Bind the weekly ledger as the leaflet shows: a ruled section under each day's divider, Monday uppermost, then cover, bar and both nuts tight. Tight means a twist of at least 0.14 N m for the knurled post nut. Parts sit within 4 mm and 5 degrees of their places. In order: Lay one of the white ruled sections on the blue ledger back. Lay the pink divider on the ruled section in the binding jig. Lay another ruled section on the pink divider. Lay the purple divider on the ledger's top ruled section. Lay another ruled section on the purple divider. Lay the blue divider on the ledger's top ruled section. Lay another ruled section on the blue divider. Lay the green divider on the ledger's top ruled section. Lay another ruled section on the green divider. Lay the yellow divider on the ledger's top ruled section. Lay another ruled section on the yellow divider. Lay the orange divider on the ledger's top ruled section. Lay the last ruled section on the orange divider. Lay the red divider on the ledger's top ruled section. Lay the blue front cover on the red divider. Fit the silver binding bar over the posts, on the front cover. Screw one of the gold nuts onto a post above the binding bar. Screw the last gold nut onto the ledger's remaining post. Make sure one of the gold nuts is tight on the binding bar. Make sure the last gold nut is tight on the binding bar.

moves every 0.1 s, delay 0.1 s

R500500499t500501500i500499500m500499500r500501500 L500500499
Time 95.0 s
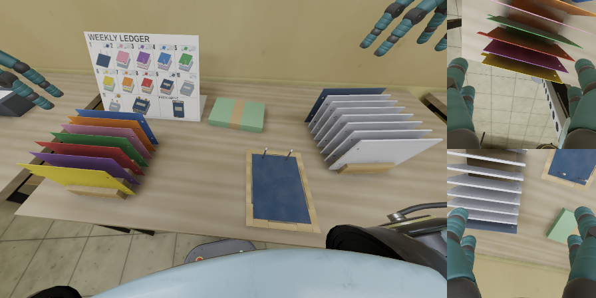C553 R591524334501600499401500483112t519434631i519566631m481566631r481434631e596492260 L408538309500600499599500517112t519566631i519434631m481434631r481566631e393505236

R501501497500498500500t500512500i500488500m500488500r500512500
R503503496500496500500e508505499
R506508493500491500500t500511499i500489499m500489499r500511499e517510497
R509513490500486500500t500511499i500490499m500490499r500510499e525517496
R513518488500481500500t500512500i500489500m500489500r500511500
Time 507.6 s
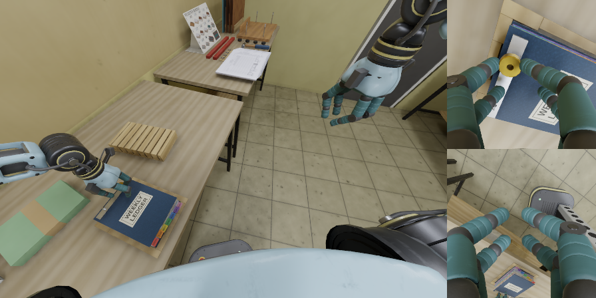C553 R576561323500600500533500406012t518479631i519508631m481508631r481479631e623532268 L415621299500600499600500492020t519505630i519469633m481472631r481528631e380527242

L490499499501537500500
L490499500501538500500e496507493
L490498502500538500500
L491498503500538500500
L491498504501538500500
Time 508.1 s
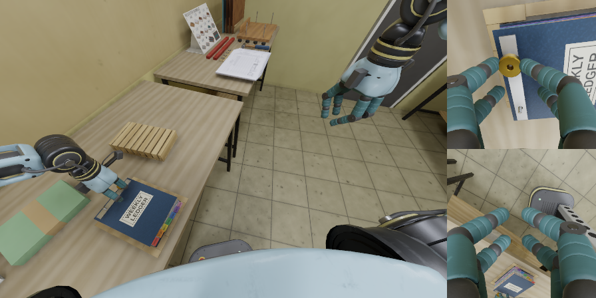C553 R576561323500600500533500406012t518479631i519508631m481508631r481479631e623532269 L413621299500600499583500444020t519505630i519469633m481472631r481528631e379529241

L492499504501538500500
L492499505501538500500
L493498505501538501500
L493498506501538501500
L494498506501537500500
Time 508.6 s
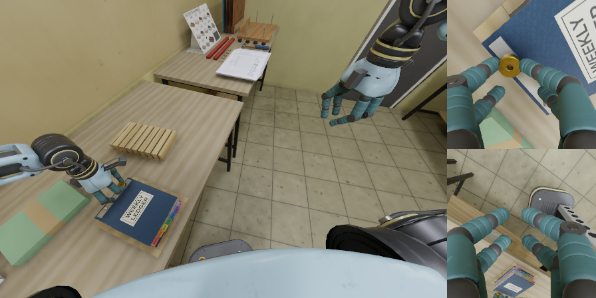C553 R576561323500600500533500406012t518479631i519508631m481508631r481479631e623532269 L412621300500600500544500410019t519505630i519469634m481472631r481528631e379530241

L495498506500532500500
L497498506500525500500
L498498505501516500500
hold
L500498503501503500500
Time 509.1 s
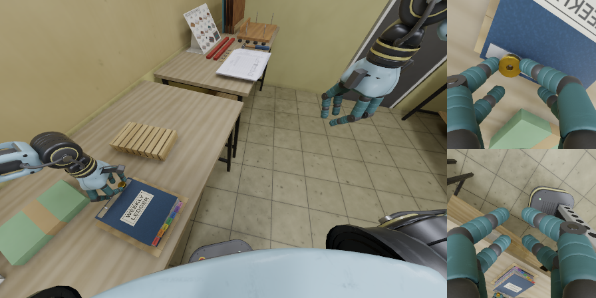C553 R576561323500600500533500406012t518479631i519508631m481508631r481479631e624532269 L411621301500600500508500400019t519505630i519469634m481472631r481528631e380530241

L500498503
hold
hold
Lt500513501i500495500
Lt500511500i500492500
Lt500510498i500489500
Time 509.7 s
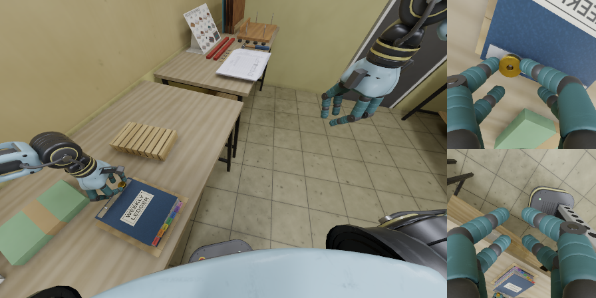C553 R576561323500600500533500406012t518479631i519508631m481508631r481479631e624532269 L410621302500600500507500400025t519510630i519469634m481472631r481528631e380530241

Lt500513499i500496499
Lt500515501i500501498
Lt500511502
Lt500504502
Li500501499
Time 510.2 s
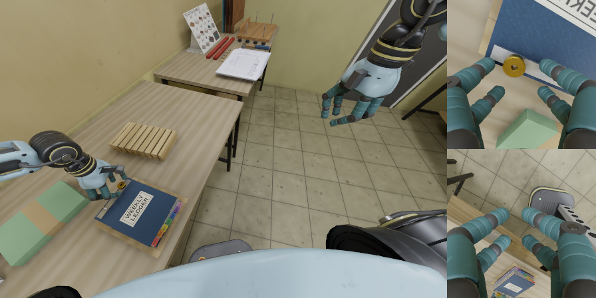C553 R576561323500600500533500406012t518479631i519508631m481508631r481479631e624532268 L410621302500600500507500400049t519529630i519464632m481472631r481528631e380530241

hold
hold
hold
L501499497500490500500
L502500496500478500500
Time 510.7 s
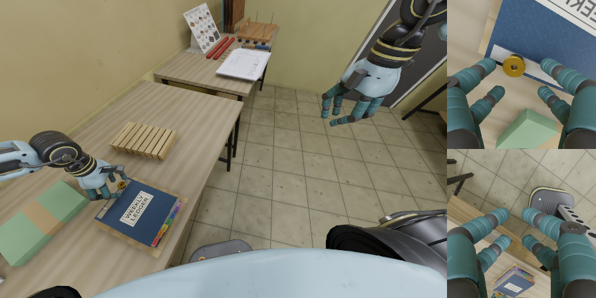C553 R576561323500600500533500406012t518479631i519508631m481508631r481479631e624532268 L410621302500600500509500400047t519528631i519465631m481472631r481528631e380530241

L503500495500462500500e499502499
L505500495500449500500
L507500495500440500500
L508500495500436500500
L509499495500434500500
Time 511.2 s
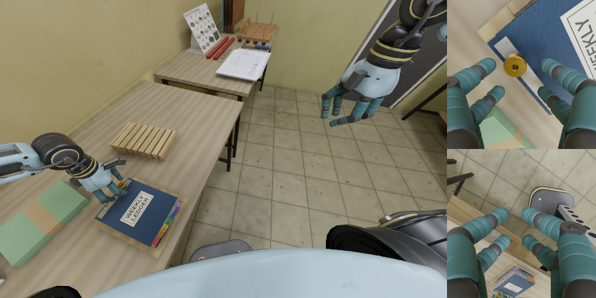C553 R576562323500600500533500406012t518479631i519508631m481508631r481479631e624533268 L412621300500600500568500427047t519528631i519465631m481472631r481528631e380530241

L508499496500434500500
L508499498500434500500
L508499500501434500500e503496506
L508499501501434500500
L508500502501434500500
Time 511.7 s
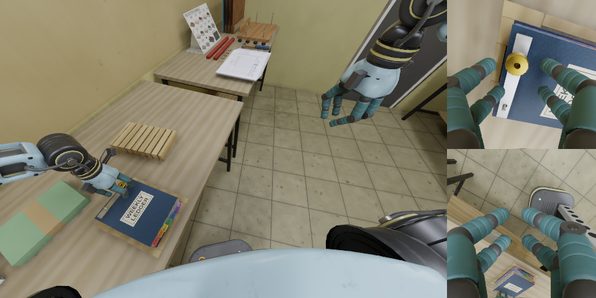C553 R576562323500600500533500406012t518479631i519508631m481508631r481479631e624532268 L415621300500600500600500509047t519528631i519465631m481472631r481528631e381528243

L507500503500434499500
L506500504500434499500
L505499505500434500500
L504500506500434500500
L503500507500434500500
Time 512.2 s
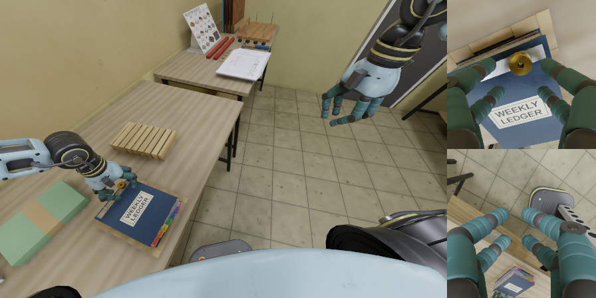C553 R576561323500600500533500406012t518479631i519508631m481508631r481479631e624532268 L417621302500600500555500584047t519528631i519465631m481472631r481528631e383525247

L502500508500434500500e506495511
L500499508500434500500
L499499508500434500500
L498499508501434500500
L496499507501434500500
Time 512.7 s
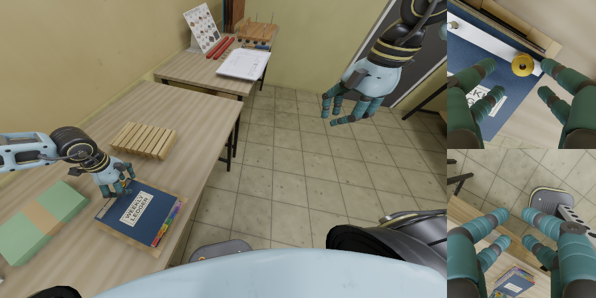C553 R576561323500600500533500406012t518479631i519508631m481508631r481479631e624532268 L417621305500600500468500595047t519528631i519465631m481472631r481528631e386522251

L495500506500434500500
L493500505500434500500
L492500504500434500500e504495504
L491499503500434500500
L491499501500434500500
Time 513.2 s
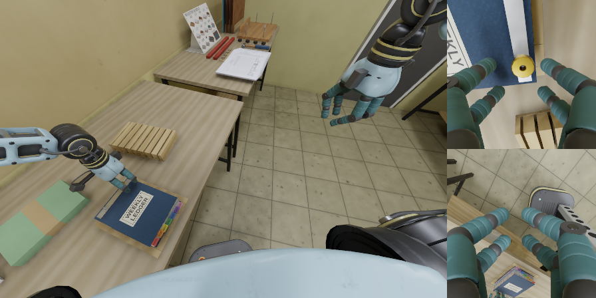C553 R576561323500600500533500406012t518479631i519508631m481508631r481479631e624532268 L415621307500600500405500533047t519528631i519465631m481472631r481528631e388519253

L490499500500434500500
L491499498500434500500
L491499497500436500500
L493499496500444500500
L494499496500456500500
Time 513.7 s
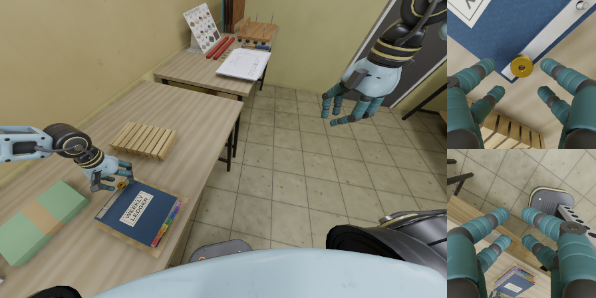C553 R576561323500600500533500406012t518479631i519508631m481508631r481479631e624532268 L412621307500600500415500448047t519528631i519465631m481472631r481528631e390515253

L496499497501472500500
L498500497
hold
hold
hold
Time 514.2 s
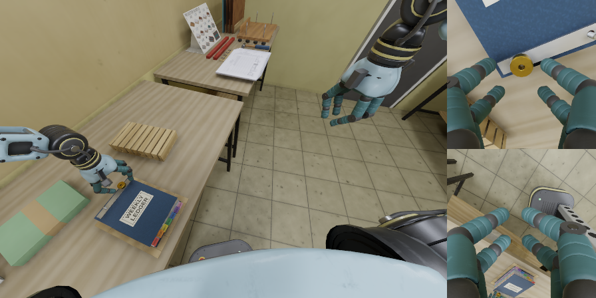C553 R576561323500600500533500406012t518479631i519508631m481508631r481479631e624532268 L411621306500600501430501428047t519528631i519465631m481472631r481528631e391514253

hold
hold
L499500500
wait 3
Lt500492500i500508500
Lt500490500i500509501
Li500509501
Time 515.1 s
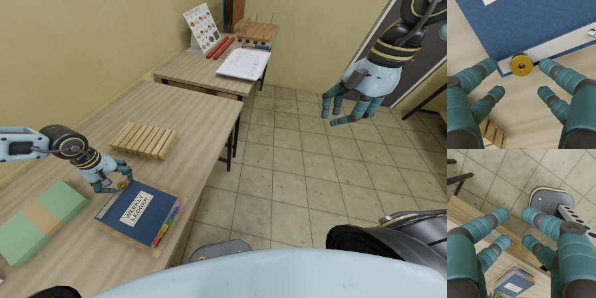C553 R576561323500600500533500406012t518479631i519508631m481508631r481479631e624532268 L411621307500600501430501428036t519522631i519470631m481472631r481528631e391514253

Li500509501
Lt500497500i500510500
Lt500497499i500510499
Lt500496499i500508499
Lt500496498i500510498
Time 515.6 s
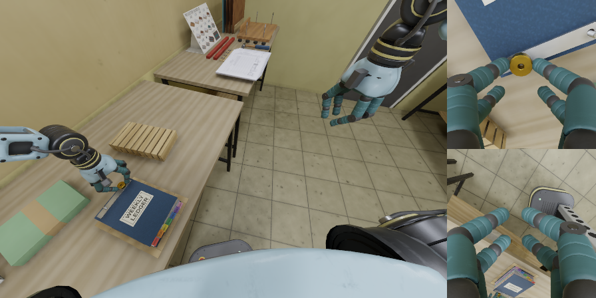C553 R576561323500600500533500406012t518479631i519508631m481508631r481479631e624532268 L411621307500600501430501428021t519519631i519482632m481472631r481528631e391514253

Lt500495498i500511498
hold
Lt500494498i500510497
Lt500493498
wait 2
L500500500500505500500
L501500501500512500500
L503500502500522500500e496508501
L504500502500530500500
L505500502500536500500
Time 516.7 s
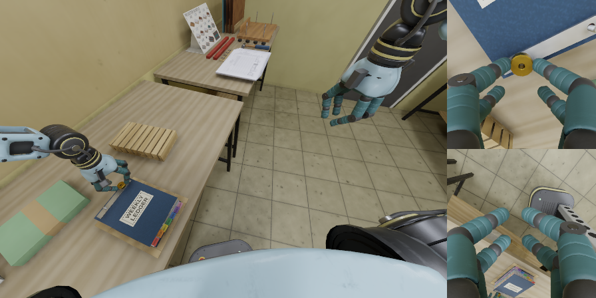C553 R576561323500600500533500406012t518479631i519508631m481508631r481479631e624532268 L411621307500600501421500439021t519519631i519482632m481472631r481528631e390516253

L505500502500538500500
L506500501500539500500
L506500501500538500500
L506500500500538500500
L507499499500538500500
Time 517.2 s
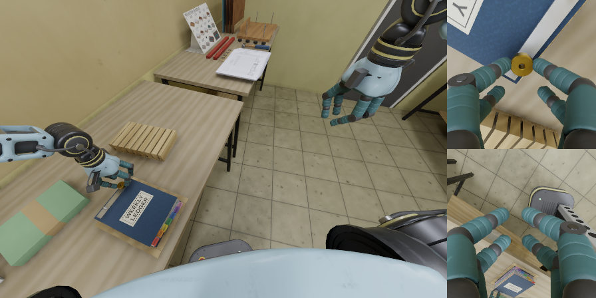C553 R576561323500600500533500406012t518479631i519508631m481508631r481479631e624532268 L413621308500600500401500487021t519519631i519482632m481472631r481528631e389518253

L507499498500539500500
L506500497500539500500
L506500497501539500500
L506500496501538500500
L506500496501538500500
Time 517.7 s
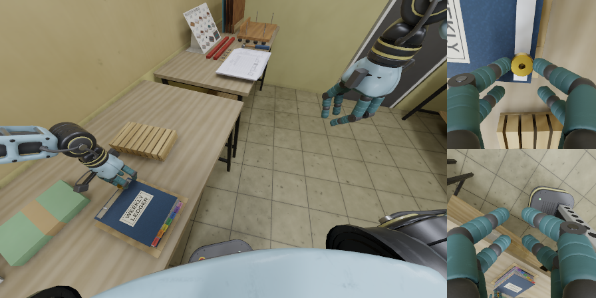C553 R576561323500600500533500406012t518479631i519508631m481508631r481479631e624532268 L415621307500600500408500539021t519519631i519482632m481472631r481528631e388520253

L506500495500538500500
L505500495500539500500
L505500494500539500500e495507498
L504500494500539500500
L504500493500538500500
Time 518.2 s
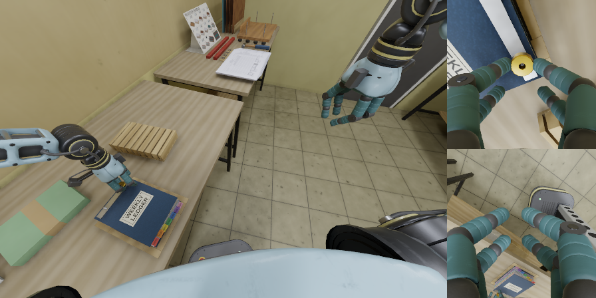C553 R576561323500600500533500406012t518479631i519508631m481508631r481479631e624532268 L417621306500600500441500581021t519519631i519482632m481472631r481528631e386522252

L503500493500538500500
L503500493500538500500
L502500493500538500500
L502500493500539500500
L501500493500539500500
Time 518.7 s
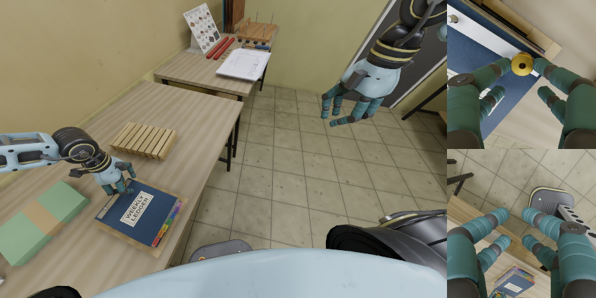C553 R576562323500600500533500406012t518479631i519508631m481508631r481479631e624533268 L418621304500600500490500599021t519519631i519482632m481472631r481528631e385523250

L500500493500539500500
L499500493500538500500
L499500493500538500500
L499501493500538500500
L498501493500539500500
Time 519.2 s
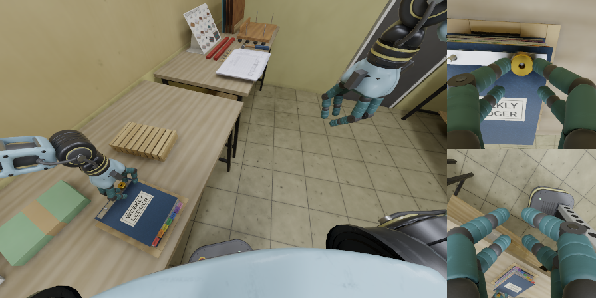C553 R576562323500600500533500406012t518479631i519508631m481508631r481479631e624532268 L417621302500600500542500591021t519519631i519482632m481472631r481528631e384525248

L497501493500539500500e495508491
L497500493500539500500
L496500494500538500500
L496500494500538500500
L495500495500538500500
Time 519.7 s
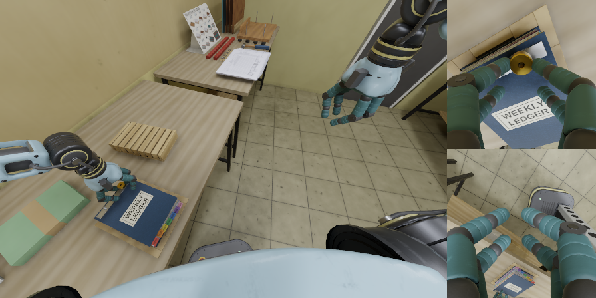C553 R576561323500600500533500406012t518479631i519508631m481508631r481479631e624532268 L416621300500600500582500557021t519518631i519481632m481472631r481528631e382526244

L495500496500539500500
L495500497500539500500
L494500497500539500500
L494500498500538500500
L494500498500538500500
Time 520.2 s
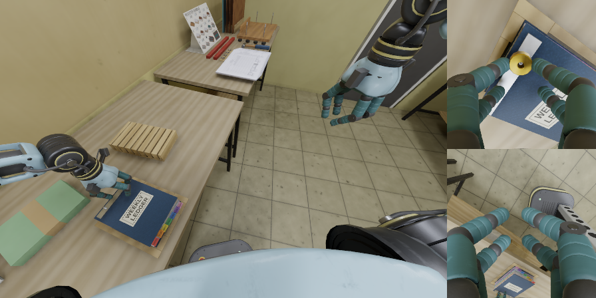C553 R576561323500600500533500406012t518479631i519508631m481508631r481479631e624532268 L414621300500600500600500507021t519518631i519481633m481472631r481528631e380528241

L494500499499538500500
L494500500499539500500
L494500501500539500500
L494500501500539500500
L495500502500539500500
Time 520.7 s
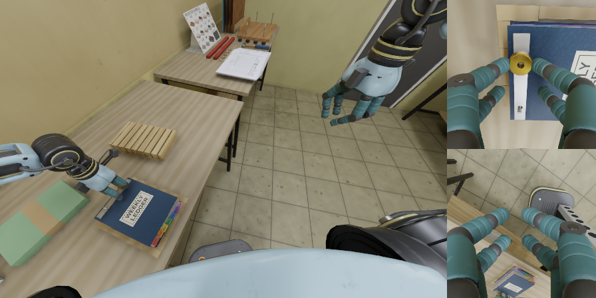C553 R576561323500600500533500406012t518479631i519508631m481508631r481479631e624532268 L412621300500600500590500456021t519518631i519481633m481472631r481528631e380529240

L495500502500539500500
L496500503500539500500
L496500504500539500500
L497500504500539500500
L498500504500539500500
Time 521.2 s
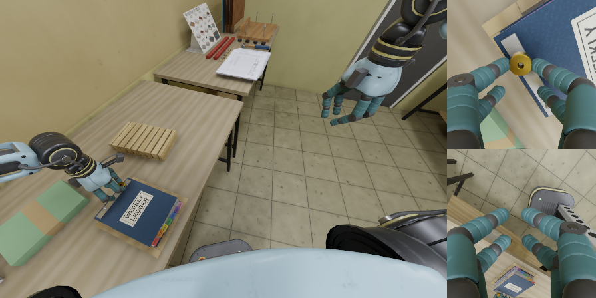C553 R576561323500600500533500406012t518479631i519508631m481508631r481479631e624532268 L410621301500600500555500416021t519518631i519481633m481472631r481528631e380529241

L499500504500539500500
L499500504500538500500
L500500505500538500500
L500500505500537500500
L501500504500533500500
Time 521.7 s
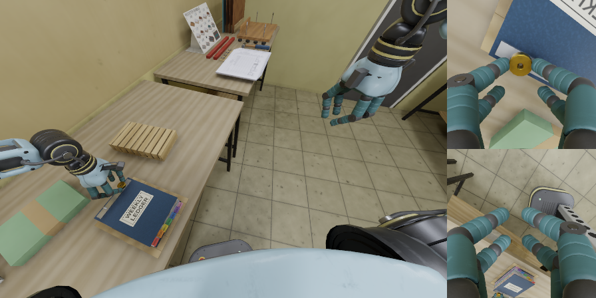C553 R576561323500600500533500406012t518479631i519508631m481508631r481479631e624532268 L410621303500600500505500400021t519517631i519481633m481472631r481528631e381529243

L501500503500527500500
L501500502500517500500
hold
hold
hold
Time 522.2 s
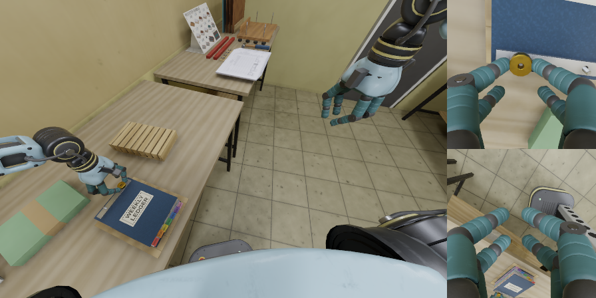C553 R576561323500600500533500406012t518479631i519508631m481508631r481479631e624532268 L410621305500600500476500403021t519518631i519481632m481472631r481528631e381529244

hold
Lt500510500i500492500
Lt500515500i500491500
Lt500514499i500491500
Lt500507500i500493500
Lt500499500i500497499
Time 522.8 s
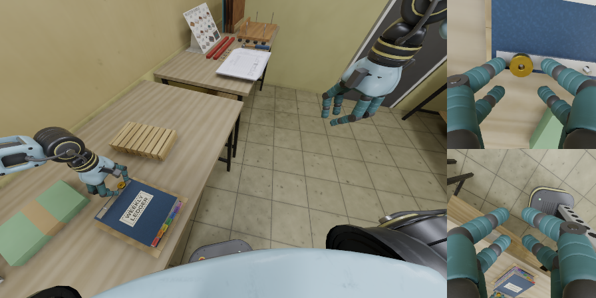C553 R576561323500600500533500406012t518479631i519508631m481508631r481479631e624532268 L410621305500600500476500403043t519532630i519473633m481472631r481528631e381529244

Lt500497501i500500499
hold
Lt500498500
hold
hold
L500500497501490500500e498503497
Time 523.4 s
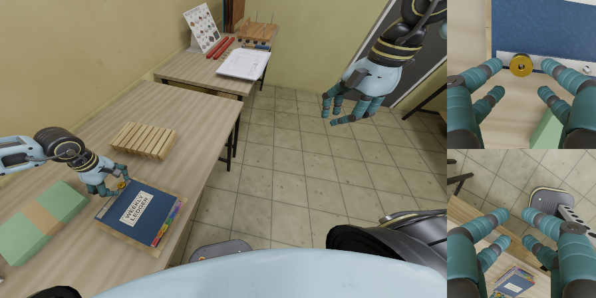C553 R576561323500600500533500406012t518479631i519508631m481508631r481479631e624532268 L410621305500600500476500403041t519529631i519472632m481472631r481528631e381529244

L499500495501478500500
L500500492500462500500
L500500490500449500500
L502500489500440500500e498501493
L504499489500436500500
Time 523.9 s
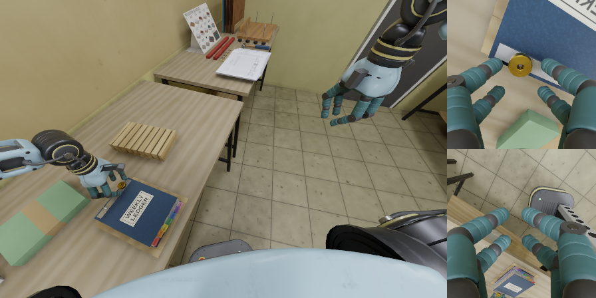C553 R576561323500600500533500406012t518479631i519508631m481508631r481479631e624532268 L410621303500600500525500403041t519528631i519472632m481472631r481528631e380530241

L506499490500435500500
L507499491500435500500
L508499493500435500500
L509500495500435500500e501498503
L509500497500434500500
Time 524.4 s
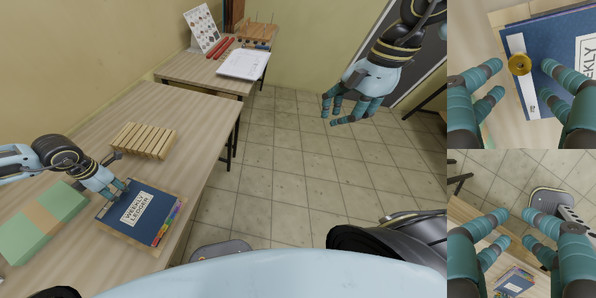C553 R576561323500600500533500406012t518479631i519508631m481508631r481479631e624532268 L412621300500600500591500459041t519528631i519472632m481472631r481528631e380529241

L510500498500434500500
L510500499500434499500
L510500501500435499500
L509500503500435500500
L508499505500435500500
